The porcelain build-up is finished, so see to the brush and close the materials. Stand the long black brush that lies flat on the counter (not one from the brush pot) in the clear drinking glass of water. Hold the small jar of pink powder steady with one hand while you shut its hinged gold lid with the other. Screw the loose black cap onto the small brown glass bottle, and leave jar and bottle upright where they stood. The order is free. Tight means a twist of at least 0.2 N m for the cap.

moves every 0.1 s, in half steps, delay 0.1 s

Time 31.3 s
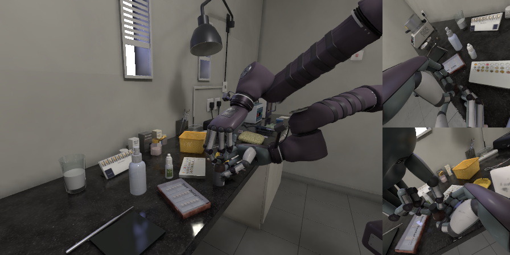C513 R522561379418546467462500593026t516516640i522558641m504557641r488550636l473552621e660507397 L521551377500600500580500559016t515474639i524443640m506443640r491468569l478468562e601459326

L502498499500510500500i497516494m499515493r500499496l500499497
L502498499500526500500t504470489r500499496l500499497
L500498497500548500500l500499497
L500498497501572502500i497516493r500499497l500499497
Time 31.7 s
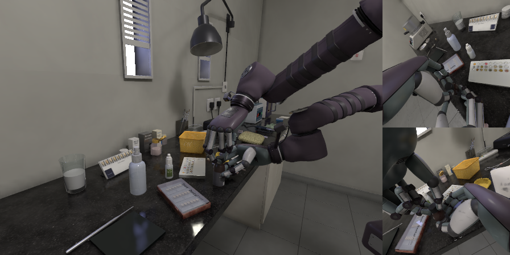C513 R522562379418546467462500593026t516517640i522558641m504557641r488550636l473552621e660507397 L521551377500600500583500555013t515472639i524443640m505444640r491467563l478467557e602459326

L503498498501588502500
L503498498501596502500r500499497l500499497
L503498498500598500500
L502498499502596499500r500499498
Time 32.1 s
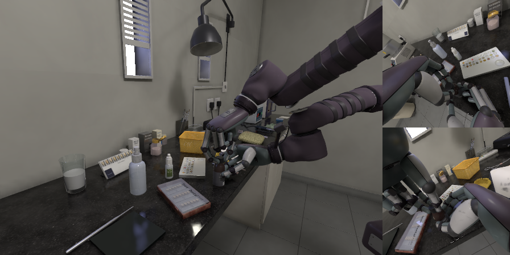C513 R522562379417546467462500593025t516517640i522558641m504557641r488550635l473552621e660507397 L521551377500600500599500514013t516472639i524443640m505445639r491466560l478466554e610458319

L502498499503592500500r500498498l499499499
L502498499503586500500
L500498497501582502500
L499498498501578502500
